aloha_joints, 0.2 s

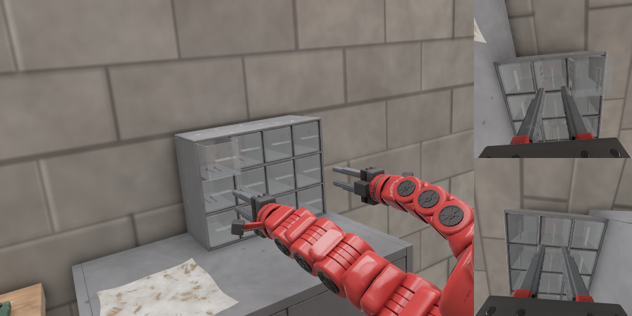R joints 17 4 -15 25 16 -10 -133, 764 -194 156, 100 0 0, 0 0 -100, 27. L joints 9 6 -19 22 -11 -6 -116, 783 95 154, 100 0 0, 0 0 100, 29. Torso joints 732. Camera 29 454 443, 88 -43 -21, -46 -88 -10
[0.155, 0.099, -0.338, 0.385, -0.198, -0.102, -2.022, 0.36, 0.295, 0.076, -0.262, 0.436, 0.283, -0.178, -2.330, 0.34, 0.732]

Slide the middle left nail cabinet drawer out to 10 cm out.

[0.170, 0.104, -0.341, 0.377, -0.205, -0.098, -2.018, 0.36, 0.295, 0.076, -0.261, 0.436, 0.284, -0.178, -2.330, 0.34, 0.732]
